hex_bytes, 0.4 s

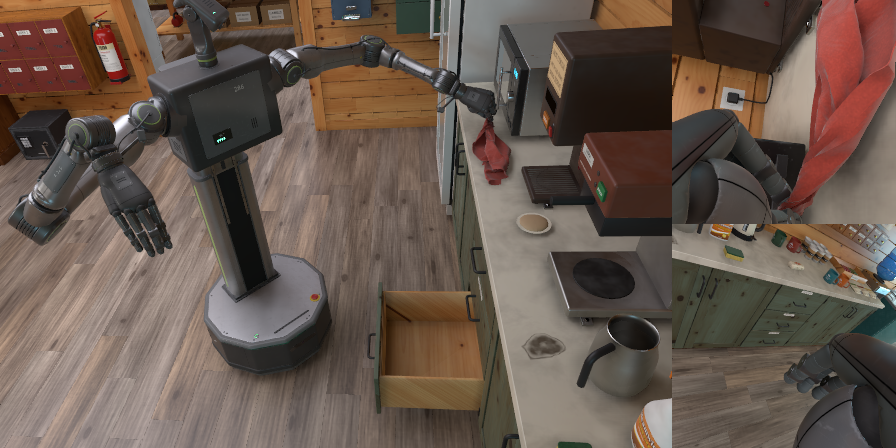R -489 686 874, 0 100 0, 63 0 -78, 114, tips 18 -13 147, 25 124 148, 5 125 149, -15 125 145, -33 123 122. L 525 983 1816, 55 76 35, -65 14 74, 0, tips 15 -45 148, 20 -61 149, 7 -53 75, -12 -51 66, -26 -50 61. Camera 1947, -6 63 78, 100 10 0

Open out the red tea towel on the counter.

800800800800800800000800800800800800800800800800800800800800800800806809803800800800FFF800800800800800800800800800800800800800800800
